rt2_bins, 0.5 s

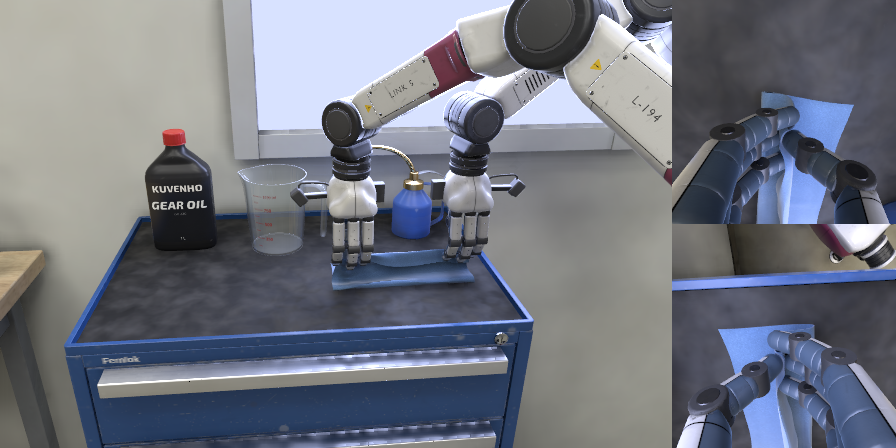R 509 29 1008, 0 -1 -100, -73 69 -1, 0, tips 0 -10 144, 23 -4 145, 0 8 147, -23 1 145. L 637 172 1010, 1 0 -100, 73 -68 1, 0, tips 0 8 144, 23 3 145, 0 -9 148, -23 -1 145. Camera 131 822 1440, 58 -70 -41, -77 -64 0

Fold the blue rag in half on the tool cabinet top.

0 139 118 114 128 128 128 255 128 128 128 128 128 128 128 128 128 128 128 128 138 119 114 128 128 128 255 128 128 128 128 128 128 128 128 128 128 128 128
